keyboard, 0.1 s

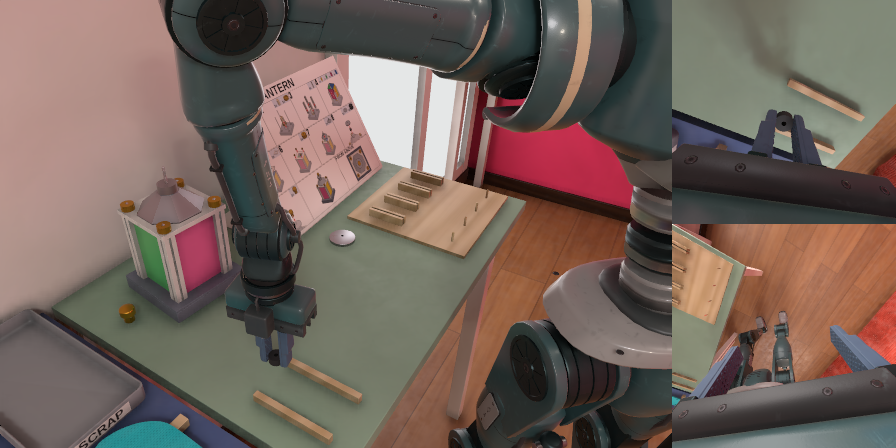R 580 198 910, 0 100 0, 99 0 15, 110. L -86 560 509, 0 100 0, 94 0 -34, 20. Base. Camera 614, 0 55 83, 100 0 0

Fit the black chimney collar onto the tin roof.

L> a6 r15 w6 q1 x6
